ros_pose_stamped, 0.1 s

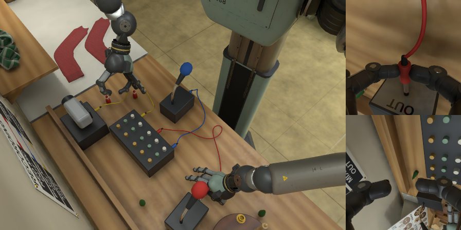R 439 -235 272, 53 15 -83, -83 28 -48, 27, tips 0 -23 129, 23 100 131, 0 21 131, -23 103 129. L 443 171 40, 16 -40 -90, 12 91 -38, 8, tips 0 15 128, 23 -78 145, 0 -10 130, -23 -77 145. Base. Camera 737 265 1004, -41 -34 -85, -63 78 -1
right_pose: {position: {x: 0.4393, y: -0.2354, z: 0.2721}, orientation: {x: -0.591, y: 0.753, z: -0.109, w: 0.268}}
right_gripper: {position: 0.0265}
right_thumb: {thumb_x: 0.0000, thumb_y: -0.0229, thumb_z: 0.1288}
right_index: {index_x: 0.0230, index_y: 0.1002, index_z: 0.1314}
right_middle: {middle_x: 0.0000, middle_y: 0.0213, middle_z: 0.1306}
right_ring: {ring_x: -0.0230, ring_y: 0.1025, ring_z: 0.1292}
left_pose: {position: {x: 0.4433, y: 0.1714, z: 0.0402}, orientation: {x: 0.045, y: 0.974, z: -0.201, w: 0.093}}
left_gripper: {position: 0.0077}
left_thumb: {thumb_x: 0.0000, thumb_y: 0.0151, thumb_z: 0.1282}
left_index: {index_x: 0.0230, index_y: -0.0776, index_z: 0.1449}
left_middle: {middle_x: 0.0000, middle_y: -0.0103, middle_z: 0.1299}
left_ring: {ring_x: -0.0230, ring_y: -0.0773, ring_z: 0.1451}
base: {forward: 0.0000, left: 0.0000, turn_left: 0.000}

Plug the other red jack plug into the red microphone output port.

right_gripper: {position: 0.0266}
right_thumb: {thumb_x: 0.0000, thumb_y: -0.0232, thumb_z: 0.1288}
right_index: {index_x: 0.0230, index_y: 0.1027, index_z: 0.1290}
right_middle: {middle_x: 0.0000, middle_y: 0.0214, middle_z: 0.1306}
right_ring: {ring_x: -0.0230, ring_y: 0.1031, ring_z: 0.1286}
left_pose: {position: {x: 0.4482, y: 0.1715, z: 0.0395}, orientation: {x: 0.045, y: 0.974, z: -0.202, w: 0.093}}
left_gripper: {position: 0.0000}
left_thumb: {thumb_x: 0.0000, thumb_y: 0.0079, thumb_z: 0.1234}
left_index: {index_x: 0.0230, index_y: -0.0783, index_z: 0.1448}
left_middle: {middle_x: 0.0000, middle_y: 0.0005, middle_z: 0.1241}
left_ring: {ring_x: -0.0230, ring_y: -0.0777, ring_z: 0.1450}
